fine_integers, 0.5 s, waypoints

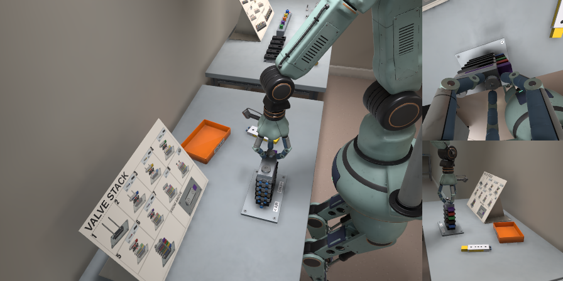R 285 129 181, -1 -1 -100, -75 -67 1, 35, tips 0 -25 146, 22 13 147, -22 13 146. Base. Camera 208 827 887, 27 -68 -68, -95 -31 -6
28455,12918,18084,28562,-12776,-81,3453,0,-2491,14634,2205,1261,14661,-2211,1268,14646,0,0,0

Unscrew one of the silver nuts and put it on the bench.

28445,12933,18092,28392,-13182,-115,2666,0,-2091,14634,1806,1061,14661,-1810,1069,14646,-4,0,0
